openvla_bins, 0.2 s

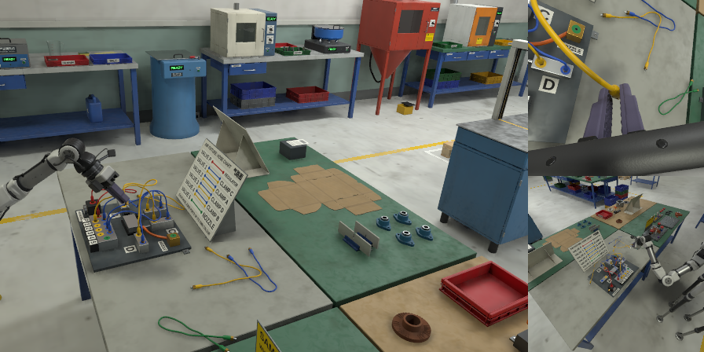R -467 76 1509, 60 69 40, 71 -22 -67, 11. Base. Camera 1003, 5 -90 -43

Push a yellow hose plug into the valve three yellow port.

128 128 128 128 128 128 0 128 128 128
